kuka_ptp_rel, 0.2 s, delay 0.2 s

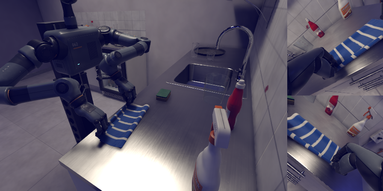R joints -8 67 -8 133 40 -63 39, 489 -306 30, 2 0 -100, 99 10 2, 0, tips 18 47 119, 25 59 125, 6 56 124, -13 53 121. L joints 73 31 -71 107 -140 94 -87, 463 -72 31, 3 -1 -100, -100 -9 -3, 0, tips 15 -47 120, 24 -56 124, 6 -58 125, -13 -52 121. Torso joints 671. Camera 905 -620 475, -45 74 -51, 86 51 -3

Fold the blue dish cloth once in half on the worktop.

R: PTP_REL {A1 -0.40, A2 0.00, A3 0.18, A4 0.21, A5 -0.13, A6 0.07, A7 0.03}
R: GRIP(23.0)
R: SET_thumb({thumb_x 0.0, thumb_y -5.4, thumb_z 0.1})
R: SET_index({index_x 0.5, index_y 2.1, index_z -0.1})
R: SET_middle({middle_x 0.0, middle_y 2.6, middle_z -0.4})
R: SET_ring({ring_x 0.1, ring_y 3.5, ring_z 0.6})
L: PTP_REL {A1 0.02, A2 0.01, A3 -0.02, A4 0.22, A5 0.02, A6 0.15, A7 0.15}
L: GRIP(20.5)
L: SET_thumb({thumb_x 0.6, thumb_y 5.4, thumb_z 0.1})
L: SET_index({index_x 0.2, index_y -3.1, index_z -0.5})
L: SET_middle({middle_x 0.0, middle_y -2.8, middle_z -0.1})
L: SET_ring({ring_x 0.0, ring_y -3.1, ring_z 0.0})
